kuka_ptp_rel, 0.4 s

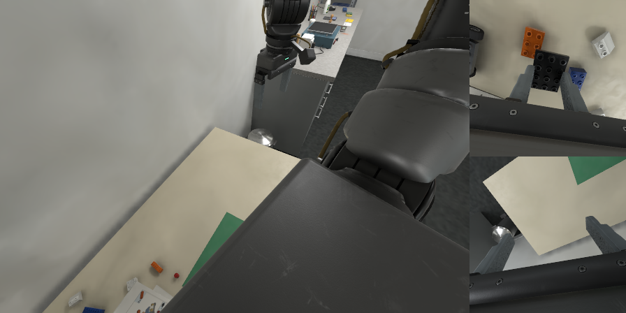R joints -4 135 2 124 -58 34 136, 358 -478 549, 0 0 -100, 0 100 0, 110. L joints 70 41 -119 87 -47 -14 -13, 454 349 75, 1 0 -100, 53 -85 0, 40. Torso joints 884. Base. Head -47 50. Camera 104 -57 846, 44 -47 -76, -73 -69 0

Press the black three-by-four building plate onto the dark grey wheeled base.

R: PTP_REL {A1 -0.09, A2 -0.03, A3 -0.04, A4 -0.13, A5 0.01, A6 0.00, A7 -0.12}
L: PTP_REL {A1 0.01, A2 12.37, A3 -3.79, A4 6.20, A5 5.66, A6 -1.20, A7 -18.23}
L: GRIP(25.9)
